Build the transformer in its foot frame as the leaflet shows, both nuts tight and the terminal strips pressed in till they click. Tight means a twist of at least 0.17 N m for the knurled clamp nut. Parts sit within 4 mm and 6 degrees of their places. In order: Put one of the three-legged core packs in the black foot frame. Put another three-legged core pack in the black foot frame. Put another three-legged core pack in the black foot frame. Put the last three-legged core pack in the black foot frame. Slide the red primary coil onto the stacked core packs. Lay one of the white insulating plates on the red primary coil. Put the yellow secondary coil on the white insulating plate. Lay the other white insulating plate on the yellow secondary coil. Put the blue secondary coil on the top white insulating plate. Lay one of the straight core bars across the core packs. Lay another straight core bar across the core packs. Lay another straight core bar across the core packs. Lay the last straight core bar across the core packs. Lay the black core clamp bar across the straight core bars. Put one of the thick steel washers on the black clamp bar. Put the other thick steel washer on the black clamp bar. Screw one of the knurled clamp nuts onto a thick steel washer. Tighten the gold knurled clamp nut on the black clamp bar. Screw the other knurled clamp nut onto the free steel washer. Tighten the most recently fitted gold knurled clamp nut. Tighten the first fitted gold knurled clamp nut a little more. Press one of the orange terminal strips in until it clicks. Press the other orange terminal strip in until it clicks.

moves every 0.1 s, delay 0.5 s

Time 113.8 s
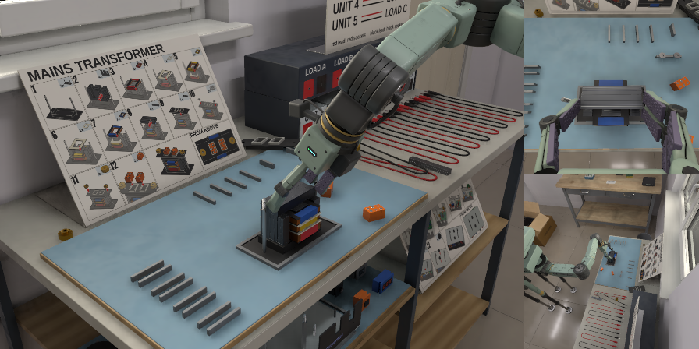C526 R515600442463586534568500573095e595538490

hold
hold
hold
hold
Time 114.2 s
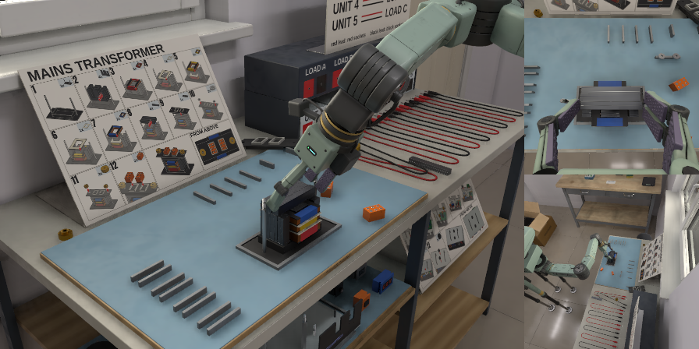C526 R515600442463587534568500573100e595538490

R501499499
R504491496
R506481493
R507473492499503499500
R507470495498506498508
R514473507496509496500
R524479521495513495500
R530492529492520494500
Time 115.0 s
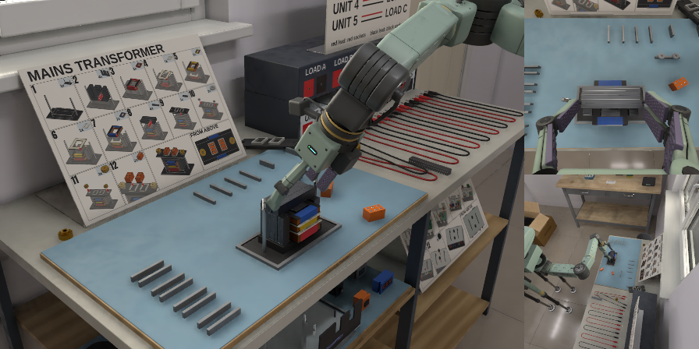C526 R515599442464587534568500573100e595537490

R532504533489525493500
R534511536488525493500
R538513538488524494500
R539514538489523496500
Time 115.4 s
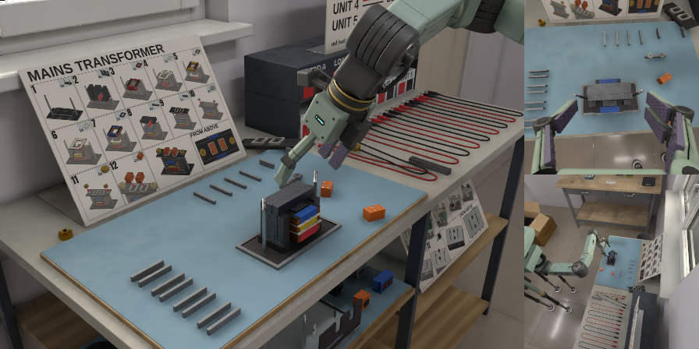C526 R520587441469589534574500567106e597531489

R537516537489521497500
R536517537490520497500e545521526
R535517537490519498500
R535516537490519499500
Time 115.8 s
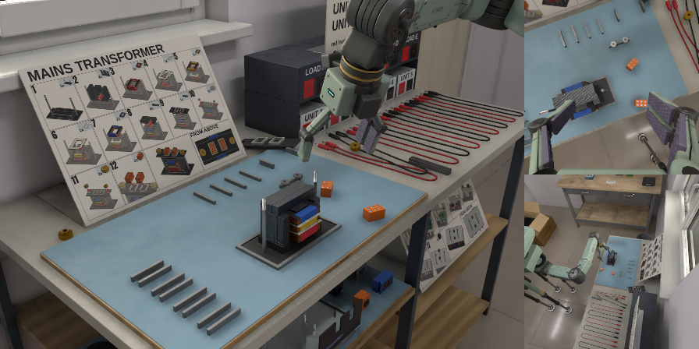C526 R533586454487595528591501540108e607533499

R535515537489520500500
R535513537490520501500
R536512540490520502500
R535513540490520503500e557523503
